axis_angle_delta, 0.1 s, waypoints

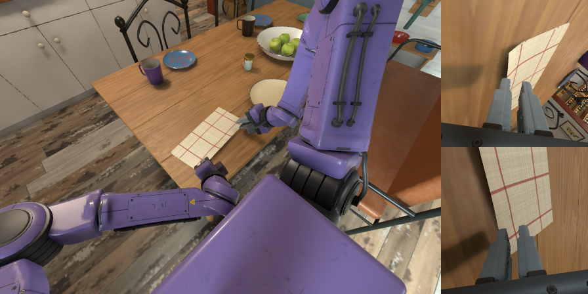R 374 -425 801, 69 10 -72, 71 9 70, 14. L 331 -209 805, 68 -38 -63, 71 12 70, 14. Camera 100 -49 1334, 39 -38 -84, -69 -72 0

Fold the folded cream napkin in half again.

right position: 0.0 0.9 1.7; rotation: 0.31 0.43 -0.85 20.0; gripper: 2.3
left position: -0.3 2.2 3.1; rotation: 0.38 0.90 0.20 5.0
